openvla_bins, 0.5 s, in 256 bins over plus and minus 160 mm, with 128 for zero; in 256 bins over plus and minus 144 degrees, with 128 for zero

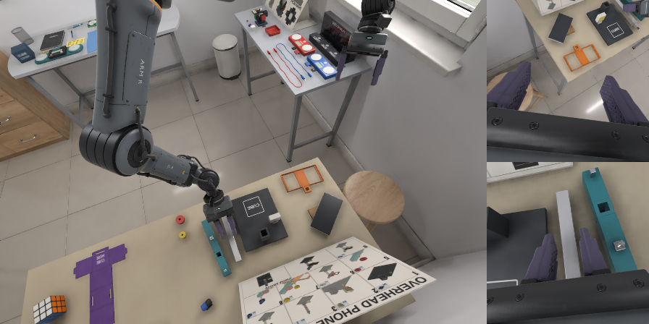R -52 247 764, 32 91 25, -93 36 -10, 32. L 349 -259 677, -17 95 26, -94 -23 25, 94. Base. Camera 818, -10 -51 -86

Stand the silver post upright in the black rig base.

131 139 138 128 128 128 87 128 128 128 128 128 128 255 128 128 128
